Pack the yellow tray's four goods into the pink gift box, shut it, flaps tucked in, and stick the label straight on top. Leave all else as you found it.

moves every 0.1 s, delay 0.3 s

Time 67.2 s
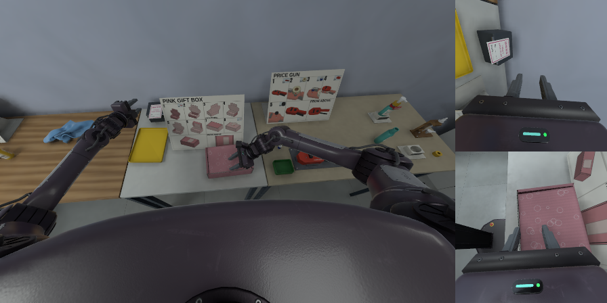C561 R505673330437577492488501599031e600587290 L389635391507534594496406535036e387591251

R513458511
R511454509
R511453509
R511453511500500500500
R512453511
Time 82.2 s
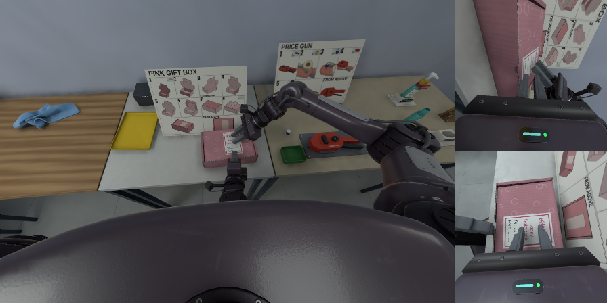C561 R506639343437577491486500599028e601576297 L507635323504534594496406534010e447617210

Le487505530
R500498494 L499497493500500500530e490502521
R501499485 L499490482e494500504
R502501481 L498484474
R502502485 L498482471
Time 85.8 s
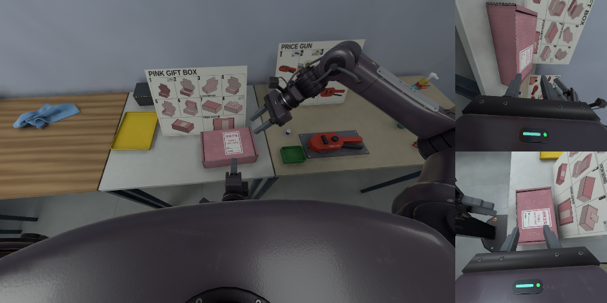C561 R523611339437577490486501599050e614561289 L506626307504534594496406534040e436620221

hold
hold
hold
hold
hold
hold
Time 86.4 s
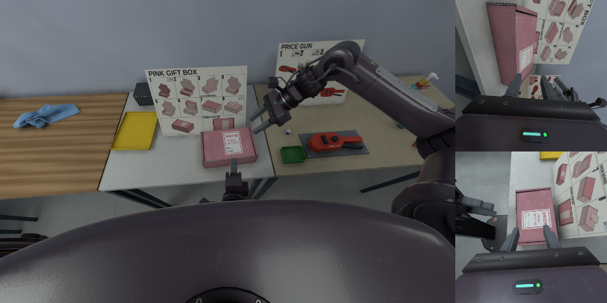C561 R523611339437577490486501599050e614562290 L506626307504534594496406534040e436620221

hold
hold
hold
hold
hold
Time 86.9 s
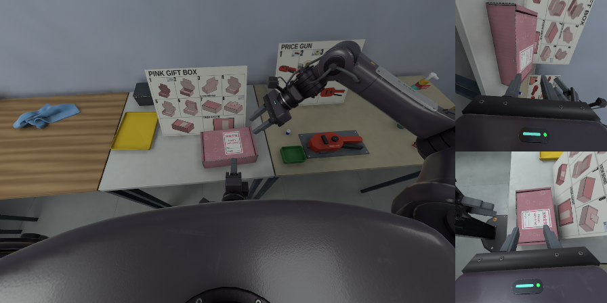C561 R523611339437577490486501599050e614562290 L506626307504534594496406534040e436620221

done
